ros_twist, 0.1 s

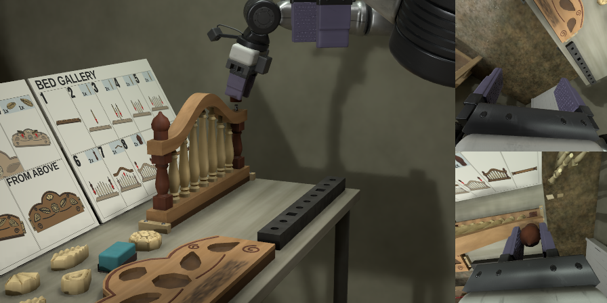R 415 -709 207, 26 -19 -95, -58 -81 0, 30. L 442 -77 364, 0 0 -100, 0 -100 0, 94. Base. Camera 729 793 419, -18 -96 -22, -98 19 -1

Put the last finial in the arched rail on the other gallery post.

right_twist: {linear: {x: 0.004, y: 0.001, z: -0.027}, angular: {x: 0.00, y: 0.00, z: 0.00}}
right_gripper: {position: 0.000}
left_twist: {linear: {x: 0.000, y: 0.000, z: 0.000}, angular: {x: 0.00, y: 0.00, z: 0.00}}
left_gripper: {position: 0.094}
cmd_vel: {linear: {x: 0.000, y: 0.000}, angular: {z: 0.00}}
